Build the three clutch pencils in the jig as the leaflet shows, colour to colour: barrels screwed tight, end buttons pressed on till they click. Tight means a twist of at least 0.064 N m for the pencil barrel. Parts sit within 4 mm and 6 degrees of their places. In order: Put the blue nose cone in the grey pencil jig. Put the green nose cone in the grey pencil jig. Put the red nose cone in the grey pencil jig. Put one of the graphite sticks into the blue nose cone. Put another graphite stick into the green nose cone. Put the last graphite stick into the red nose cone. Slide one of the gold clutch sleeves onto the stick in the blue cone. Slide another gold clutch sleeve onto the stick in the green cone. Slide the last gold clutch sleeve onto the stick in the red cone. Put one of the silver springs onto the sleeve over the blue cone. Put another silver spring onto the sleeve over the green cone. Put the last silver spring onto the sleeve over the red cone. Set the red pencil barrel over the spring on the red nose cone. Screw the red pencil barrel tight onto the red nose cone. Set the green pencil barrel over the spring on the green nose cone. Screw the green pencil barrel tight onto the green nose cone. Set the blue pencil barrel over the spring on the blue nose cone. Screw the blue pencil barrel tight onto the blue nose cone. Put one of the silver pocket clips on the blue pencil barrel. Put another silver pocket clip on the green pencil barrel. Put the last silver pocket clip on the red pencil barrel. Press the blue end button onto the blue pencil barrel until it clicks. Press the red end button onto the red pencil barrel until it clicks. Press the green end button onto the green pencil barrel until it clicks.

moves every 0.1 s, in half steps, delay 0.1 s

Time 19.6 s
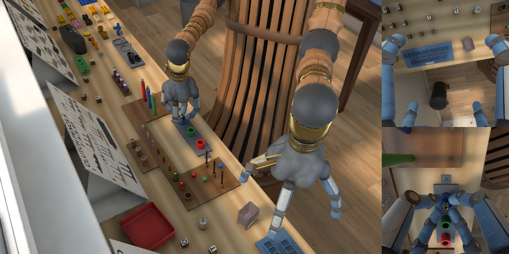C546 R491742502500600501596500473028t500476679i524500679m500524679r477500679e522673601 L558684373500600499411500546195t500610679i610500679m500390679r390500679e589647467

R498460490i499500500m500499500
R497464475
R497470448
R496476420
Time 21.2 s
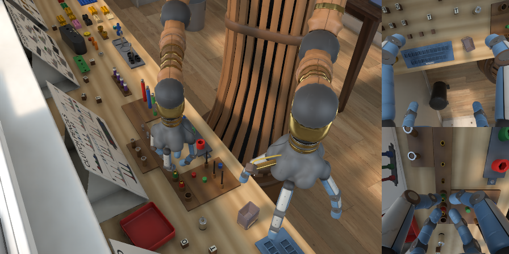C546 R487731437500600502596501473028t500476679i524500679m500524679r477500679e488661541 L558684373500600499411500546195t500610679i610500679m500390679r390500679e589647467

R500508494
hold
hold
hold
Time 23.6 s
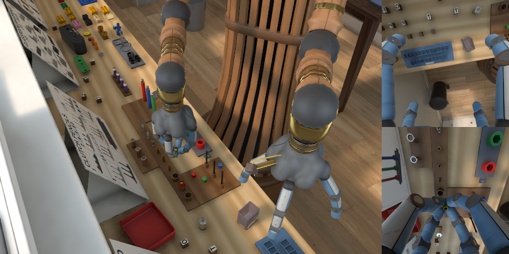C546 R489720444500600500596500473011t500485678i516501679m501515678r486499679e488663546 L558684373500600499411500546195t500610679i610500679m500390679r390500679e589647467

R524498604
R526516603
R525530600
R525540595
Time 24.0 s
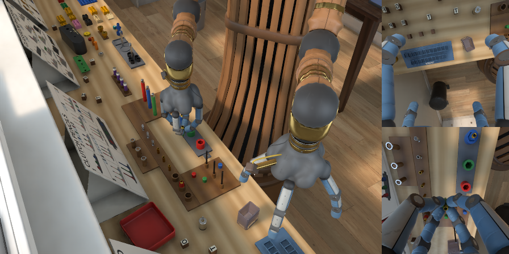C546 R494720466500600500596500473011t500485678i516501679m501516678r486499679e497671565 L558684373500600499411500546195t500610679i610500679m500390679r390500679e589647467

R522548588i483498490
R520548576
R515546556
R510544539
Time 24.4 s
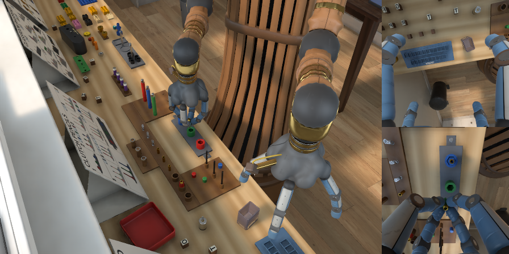C546 R499732485500600500596500473011t500485678i516501679m501515678r486499679e512674587 L558684373500600499411500546195t500610679i610500679m500390679r390500679e589647467

R504536522
R500526506
R499512503
Ri482497490m498484491r517502490
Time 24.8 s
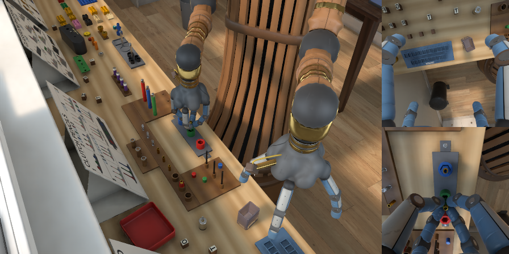C546 R499738487500600501596500473011t500485678i516501679m501515678r486499679e514674589 L558684373500600499411500546195t500610679i610500679m500390679r390500679e589647467

hold
R501498502
hold
hold
R501502502
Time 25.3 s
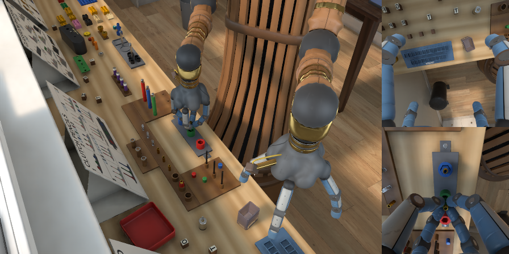C546 R500738487500600501596500473011t500485678i516500679m501516678r486499679e514674589 L558684373500600499411500546195t500610679i610500679m500390679r390500679e589647467

R500506500
R498508501
R499508503
R499508503
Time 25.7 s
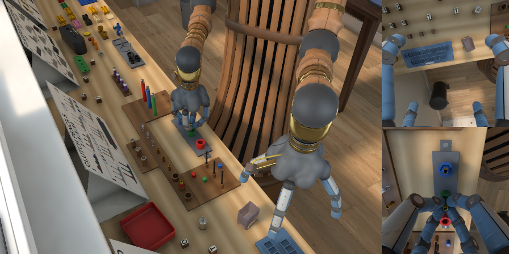C546 R499739487500600501596500473011t500485678i516500679m501516678r486499679e514674589 L558684373500600499411500546195t500610679i610500679m500390679r390500679e589647467

R499508503
R499508503
R500506504i482496489
R499504503
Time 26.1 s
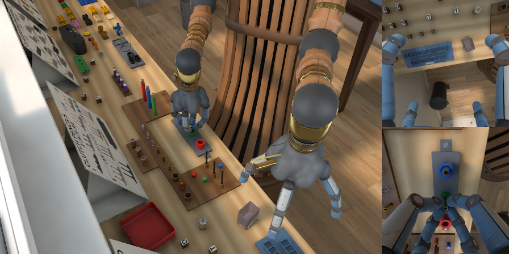C546 R499741487500600501596500473011t500485678i516500679m501516678r486499679e514674589 L558684373500600499411500546195t500610679i610500679m500390679r390500679e589647467

R501506502
R501506502
R499506503
R499502503
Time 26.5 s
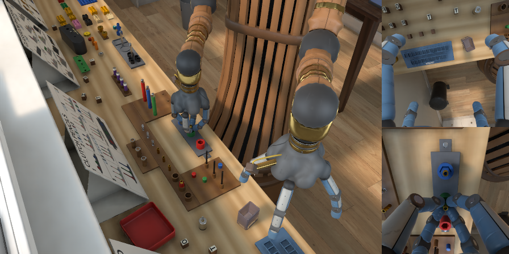C546 R499743487500600501596500473011t500485678i516500678m501516678r485499679e514674589 L558684373500600499411500546195t500610679i610500679m500390679r390500679e589647467

Rm497485492
hold
hold
Rt500506497i491498495m499492496r509501495
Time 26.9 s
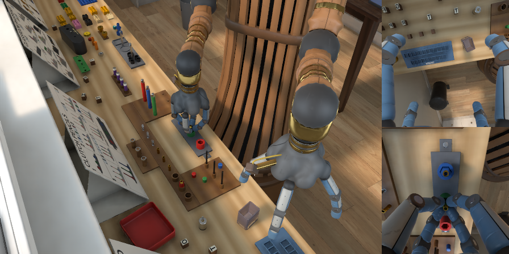C546 R499743487500600501596500473011t500485678i516500678m500516678r485499679e514674590 L558684373500600499411500546195t500610679i610500679m500390679r390500679e589647467

R499502503t500499500i499500500m500499500r501500500
Ri501500500m500501500r499500500
Rt500498500i502500500m500502500r498500500
R501500502t500498499i502500499m500502499r498500499
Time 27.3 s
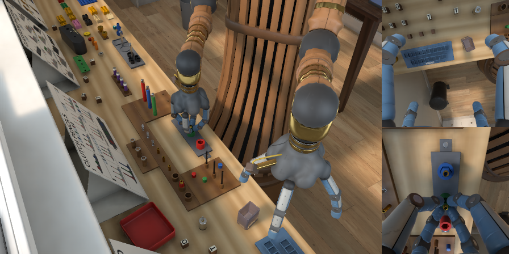C546 R499743487500600501596500473015t500483679i518501679m501517679r484499679e514674590 L558684373500600499411500546195t500610679i610500679m500390679r390500679e589647467

Rt500497499i502500499m500503499r497500500
R498496501t500495500i505500500m499506500r492500500
R498490501r492501501
R499478503t500497501r494501501
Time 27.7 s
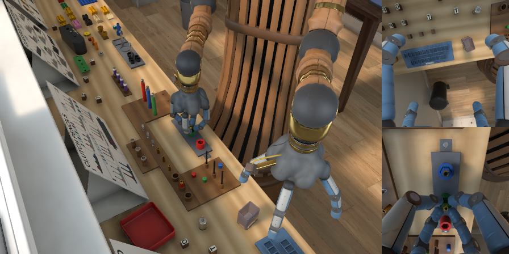C546 R499742487500600501596500473025t500478678i522500678m500522678r478499678e514674590 L558684373500600499411500546195t500610679i610500679m500390679r390500679e589647467

R501468502r498501501
R500464494
R498466477t500499500
R495472453
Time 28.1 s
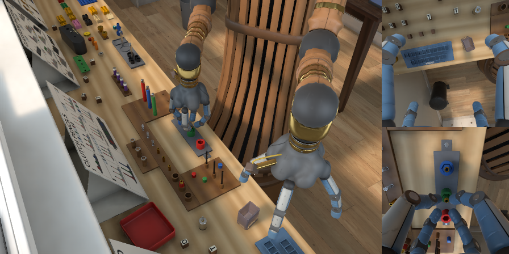C546 R499735485500600501596500473027t500477679i524500679m500524679r476500679e512674587 L558684373500600499411500546195t500610679i610500679m500390679r390500679e589647467

R492476428
R489480414
R488484406
R487488404
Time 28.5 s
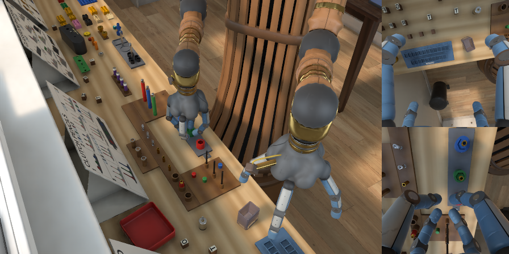C546 R497731469499600501596501473028t500476679i524500679m500524679r476500679e503673574 L558684373500600499411500546195t500610679i610500679m500390679r390500679e589647467

R489492404
R489494402
R489496402
R489500408
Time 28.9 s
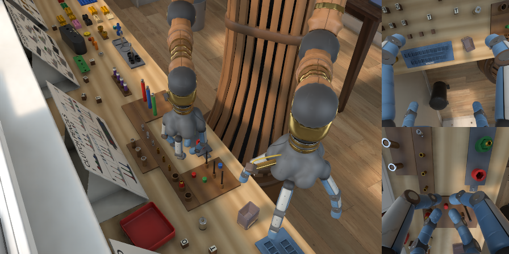C546 R495730447499600502596501473028t500476679i524500679m500524679r476500679e493667552 L558684373500600499411500546195t500610679i610500679m500390679r390500679e589647467

R489502419
R490504435
R493506453
R498508471
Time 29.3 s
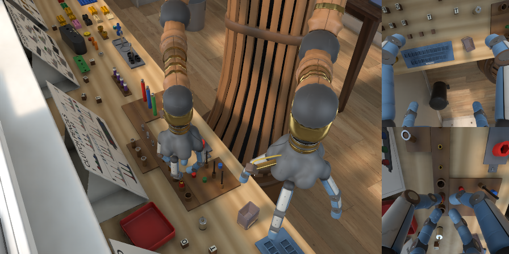C546 R493731430500600502596501473028t500476679i524500679m500524679r476500679e488657534 L558684373500600499411500546195t500610679i610500679m500390679r390500679e589647467

R499510485
R498506494
hold
hold
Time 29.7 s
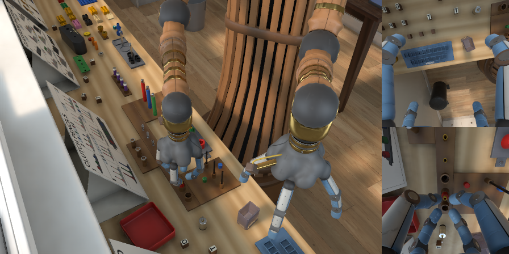C546 R492733426500600501596501473028t500476679i524500679m500524679r476500679e488654529 L558684373500600499411500546195t500610679i610500679m500390679r390500679e590647467

hold
R501512502
R501526502
R501534502
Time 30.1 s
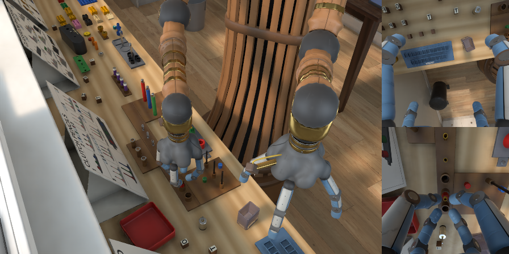C546 R492736426500600501596500473028t500476679i524500679m500524679r476500679e488654529 L558684373500600499411500546195t500610679i610500679m500390679r390500679e589647467

R499534503
R500528504
R500518504t500502500i497500500m500498500r504500499
R499508503t500504500i495500500m500496500r506500499
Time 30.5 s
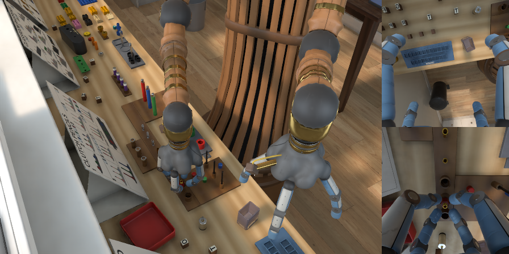C546 R492742426500600501596500473028t500476679i524500679m500524679r476500679e489654528 L558684373500600499411500546195t500610679i610500679m500390679r390500679e589647467

R499502503t500504500
Rt500504500i495500500m500495500r505500500
Rt500504500i495500500m500495500r505500500
Rt500504500i495500500m500495500
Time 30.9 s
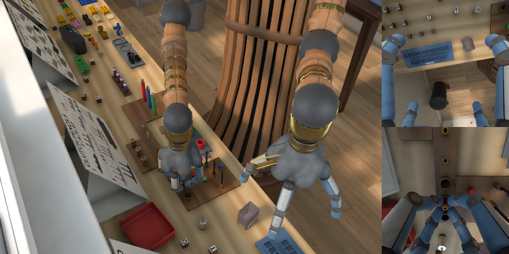C546 R492743426500600501596500473018t500481679i518501679m500518679r483500679e489654528 L558684373500600499411500546195t500610679i610500679m500390679r390500679e589647467

R500496504t500505500i497499500m500495500
R500484504t500501500i498499499m500499500r502500499
R500468504t500504497i491499495m500493496r509500496
R500458504t500509494i484499490m500486491r515500491
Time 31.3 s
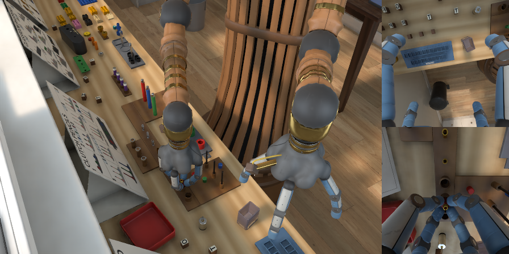C546 R492741426500600501596500473015t500483680i517500680m500517680r483500680e489654529 L558684373500600499411500546195t500610679i610500679m500390679r390500679e589647467

R502458510t500512493i480500489m500482489r519500489
R508460527i481500489m500484490
R516462547
R522468571
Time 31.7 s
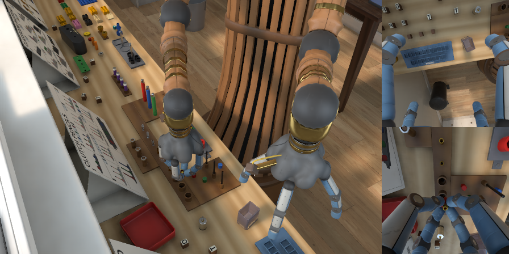C546 R494732430500600500596500473012t500484678i516501679m500515678r485500679e488656533 L558684373500600499411500546195t500610679i610500679m500390679r390500679e589647467

R528474586i482499489
R531482593
R531488593
R533494594
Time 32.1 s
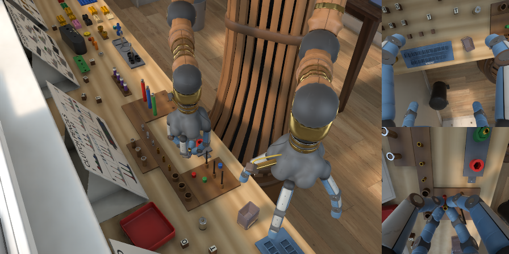C546 R500726448500600500596500473012t500484678i516501679m500515678r485500679e493666550 L558684373500600499411500546195t500610679i610500679m500390679r390500679e589647467

R535502592
R531518582
R526530569
R516540549
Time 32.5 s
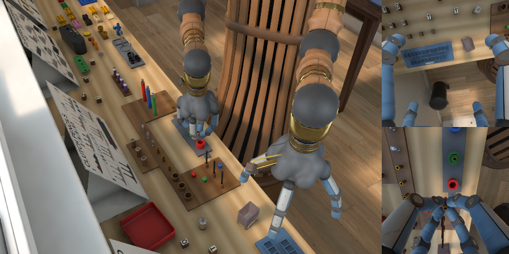C546 R507728467500600500596500473012t500484678i516501679m500515678r485500679e501672568 L558684373500600499411500546195t500610679i610500679m500390679r390500679e589647467

R509542529
R502534512
R500522504
R499512503
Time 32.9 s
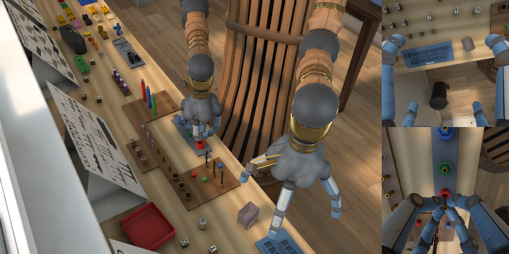C546 R508736472500600501596500473012t500484678i516501679m500515678r485500679e505673575 L558684373500600499411500546195t500610679i610500679m500390679r390500679e589647467

hold
hold
hold
hold
R499502503t500511493i482498489m499485491
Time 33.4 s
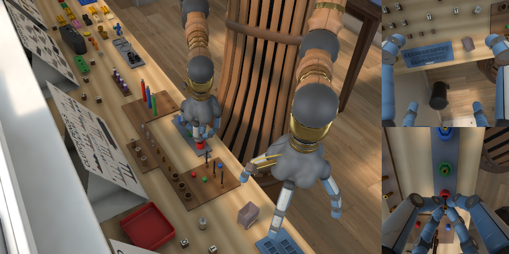C546 R508737472500600501596500473012t500484678i516501679m500515678r485500679e506673575 L558684373500600499411500546195t500610679i610500679m500390679r390500679e589647467

R498506501
R498508501
R501510502
R501510502
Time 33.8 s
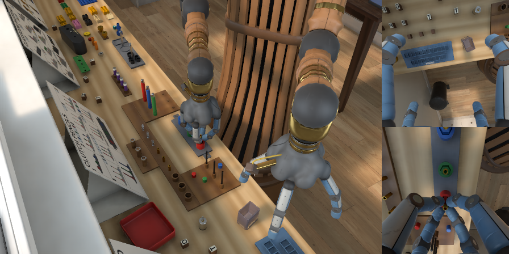C546 R508739472500600501596500473012t500484678i515501679m500515678r485500679e505673575 L558684373500600499411500546195t500610679i610500679m500390679r390500679e589647467

R501510502
R499506503
R499504503
R499504503
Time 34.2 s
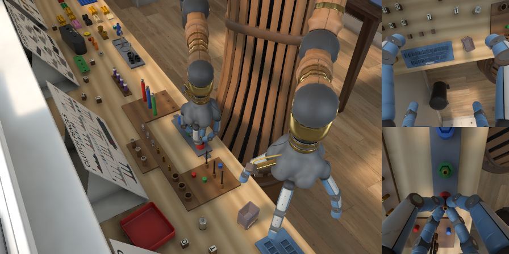C546 R508741472500600501596500473012t500484678i515501679m500515678r485500679e506673575 L558684373500600499411500546195t500610679i610500679m500390679r390500679e589647467

R499506503
R499506503
R499506503t500511494i483497490r518501489
hold
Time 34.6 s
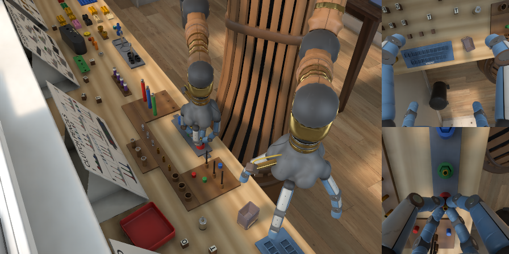C546 R508742472500600501596500473012t500484678i515501679m500515678r485500679e506673575 L558684373500600499411500546195t500610679i610500679m500390679r390500679e589647467

hold
hold
R499500503t500506497i491498495m500492496r509501495
Rt500501500i499500500m500499500r501500500
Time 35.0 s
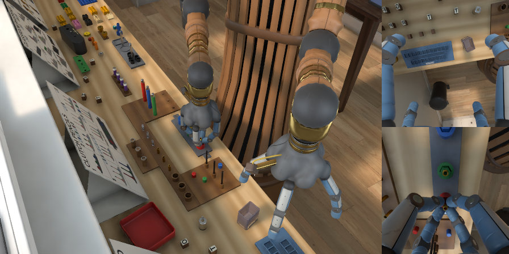C546 R508743472500600501596500473012t500484678i516501679m500515678r485500678e506673575 L558684373500600499411500546195t500610679i610500679m500390679r390500679e589647467

R499500503t500499500i501500500m500501500r499500500
Rt500498500i502500500m500502500r499500500
R499500503t500498499i502500499m500502499r498500499
R499498503t500497499i503500500m500503499r498500499
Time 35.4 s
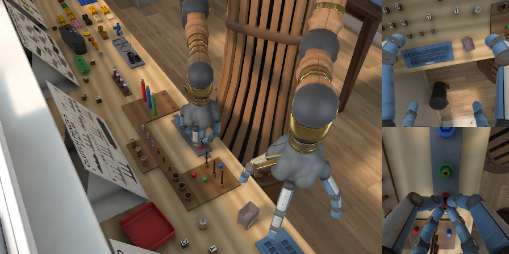C546 R508743472500600501596500473017t500481678i517501679m500517678r482500679e506673575 L558684373500600499411500546195t500610679i610500679m500390679r390500679e589647467

R499496503t500495500i507499500m500506500r493500499
R501490502t500496501 L500496500
R501480502i504499500m500504501r495500501 L499488492
R500468500t500502501i499500501m500499501r501500501 L497480482
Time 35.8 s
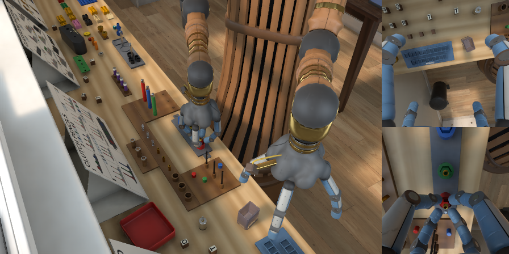C546 R508741472500600501596500473026t500477678i523500678m500522678r477500678e506673575 L558684372500600499411500546195t500610679i610500679m500390679r390500679e589647467

R502460493t500502499i496500499m500496499r504500499 L496470472
R506456481t500502500i499500500m500499500r502500500 L497460463
R509450460t500503498i496500498m500497498r503500498 L496458461
R512448442t500507497i491500496m500492496r508500496 L496458461
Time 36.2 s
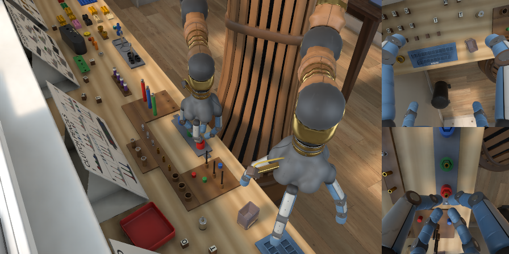C546 R509733468500600501596500473022t500479678i521500678m500521678r479500678e504673573 L557677365500600499411500546195t500610679i610500679m500390679r390500679e588641461

R512454436t500501499i498500499m500498499r502500499 L496458461
R513464439t500503498i494500497m500494497r506500497 L497458463
R513474448t500506497i491500495m500490495r510500495e471478434 L496462467
R510484458i490500494 L494466472
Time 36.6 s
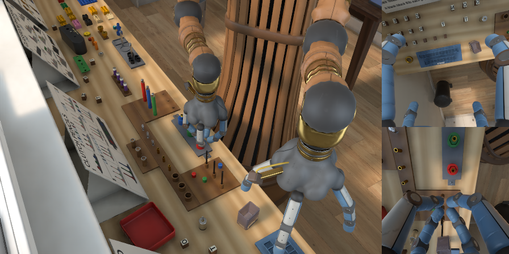C546 R512724454499600501596501473013t500483676i515500676m500515675r484500675e498669557 L556669356500600499411500546195t500610679i610500679m500390679r390500679e586631452

R504494471i492500496m500492496r508500496 L495474481
R503500484t500492504i509500505m500510505r491501505 L497482486
R500500496t500492504
R501500502
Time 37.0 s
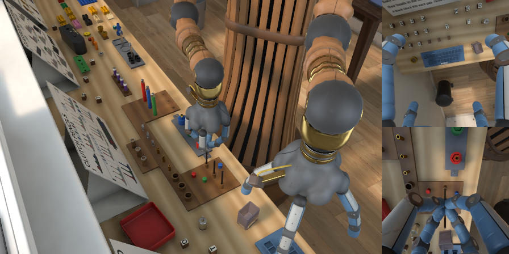C546 R513723448500600501596501473011t500484676i514499675m500514675r486500675e495666549 L555664351500600499411500546195t500610679i610500679m500390679r390500679e585624447

Rm500504502r496500502
hold
R499502503 L499496503
R499518503
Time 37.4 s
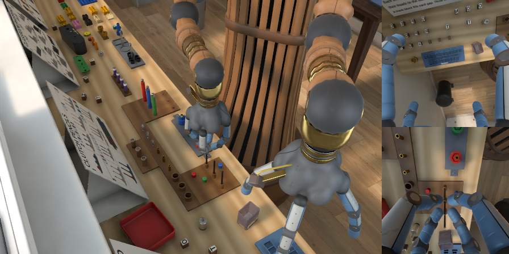C546 R513723448500600501596500473022t500479679i520499678m500521679r480500678e495666549 L555664351500600499411500546195t500610679i610500679m500390679r390500679e585624447

R499534503
R497546503
R497550503
R500540504
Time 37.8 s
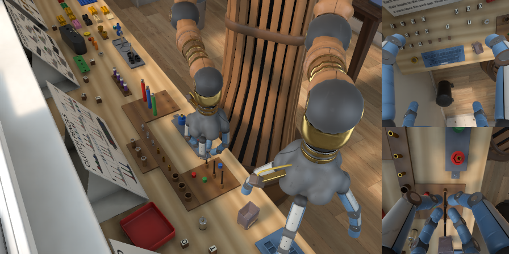C546 R513731448500600501596500473022t500479679i520499678m500521679r480500678e495666550 L555664351500600499411500546195t500610679i610500679m500390679r390500679e585624447

R500524504t500502500i498501500m500498500r502500500
R499512503t500504500i496501500m500496500r504500500
Rt500504500m500495500
Rt500505500i496500500m500495500r504500500
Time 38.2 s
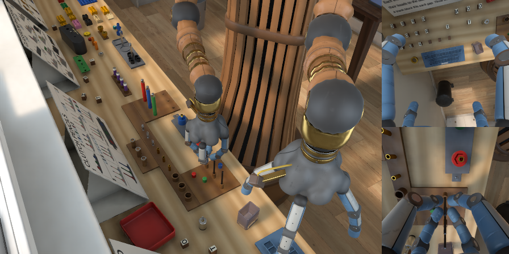C546 R513737448500600501596500473018t500482679i518500679m500519679r482500679e496667551 L555664351500600499411500546195t500610679i610500679m500390679r390500679e585624447

Rt500504500i496500500m500495500r505500500
Rt500504500i496500500m500495500
Rt500505500i495500500m500495500r505500500
Rt500505500i495500500m500494500r505500500
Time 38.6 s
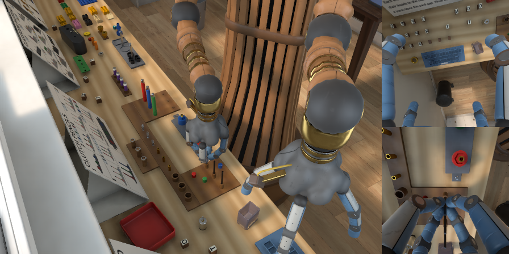C546 R513737448500600501596500473007t500487679i514500679m500513679r487500679e496667551 L555664351500600499411500546195t500610679i610500679m500390679r390500679e585624447

R499492503t500505500i495500500m500494500r505500500
R499478503t500506500i494500500m500493499r506500500
R499462503t500503499i496500498m500495497r504500498
R499454503t500506495i491500493m500489492r510500493
